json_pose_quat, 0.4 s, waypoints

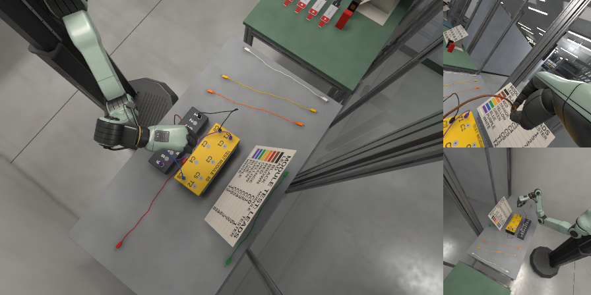R 621 -333 420, 37 9 -93, 89 25 38, 0, tips 18 43 148, 22 68 150, 8 54 76, -14 52 67. Base. Camera 781 -509 1289, -6 21 -98, 96 29 0
{"arm": {"position": [0.621, -0.333, 0.420], "rotation": [0.122, 0.594, 0.781, 0.148], "gripper": 0.000, "thumb": [0.018, 0.043, 0.148], "index": [0.022, 0.068, 0.150], "middle": [0.008, 0.054, 0.076], "ring": [-0.014, 0.052, 0.067]}, "base": [0.000, 0.000, 0.000]}

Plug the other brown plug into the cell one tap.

{"arm": {"position": [0.690, -0.272, 0.439], "rotation": [0.036, 0.604, 0.768, 0.210], "thumb": [0.024, 0.059, 0.142], "index": [0.025, 0.050, 0.143], "ring": [-0.014, 0.052, 0.066]}, "base": [0.000, 0.000, 0.001]}
